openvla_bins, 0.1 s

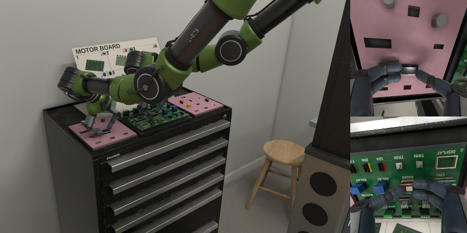R -87 -10 1327, 1 89 46, -76 30 -57, 16, tips 0 -17 129, 12 16 130, -12 16 131. L -257 54 1208, 8 86 50, 78 -37 51, 25, tips 0 21 129, 12 -21 130, -12 -21 130. Base. Camera 593, 3 -90 -43

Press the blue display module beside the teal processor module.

128 130 129 128 128 128 1 128 128 128 128 128 128 128 128 128 128 128 128 128 128 128 38 128 125 128 128 132 128 128 132 128 128 128 128
